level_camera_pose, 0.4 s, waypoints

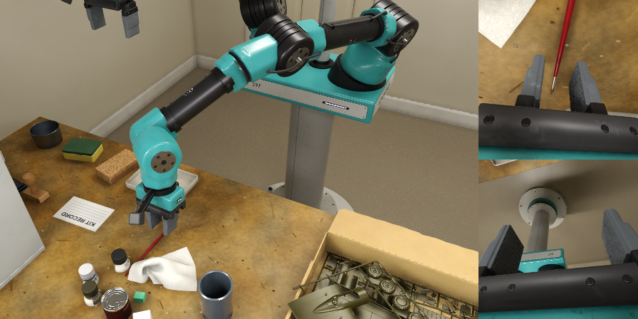R -293 352 936, 0 100 0, -87 0 49, 94. L -182 694 635, -6 99 -11, -88 0 48, 32. Camera 729, -1 63 78, 100 1 0
R427588484500600500413500549094 L454673409494599489412500548032

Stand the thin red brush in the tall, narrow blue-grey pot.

L454679408494599489413500549032
